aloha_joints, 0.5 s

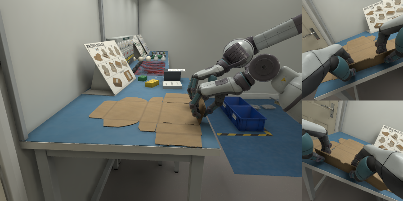R joints 78 41 -74 115 17 -66 82, 720 -30 44, 19 24 -95, 98 -1 19, 3, tips 20 46 152, 29 69 153, 6 69 153. L joints 43 24 -23 115 16 -70 37, 726 107 40, 20 -24 -95, -98 0 -21, 2, tips 23 -52 149, 30 -74 153, 6 -74 153. Torso joints 450. Base. Camera 870 829 332, 6 -94 -32, -100 -7 0
[0.746, 0.423, -0.407, 2.016, 0.277, -1.223, 0.648, 0.01, 0.023, -0.052, 0.149, 0.030, -0.074, 0.153, 0.006, -0.074, 0.153, 1.366, 0.723, -1.284, 2.006, 0.304, -1.148, 1.429, 0.03, 0.020, 0.046, 0.152, 0.029, 0.069, 0.153, 0.006, 0.069, 0.153, 0.450, 0.000, 0.000, 0.000]

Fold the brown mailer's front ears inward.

[0.747, 0.422, -0.411, 2.009, 0.280, -1.224, 0.646, 0.00, 0.024, -0.066, 0.144, 0.029, -0.060, 0.148, 0.006, -0.068, 0.151, 1.399, 0.740, -1.277, 2.037, 0.345, -1.173, 1.422, 0.14, 0.021, 0.040, 0.153, 0.029, 0.075, 0.154, 0.006, 0.076, 0.155, 0.449, 0.000, 0.000, 0.000]
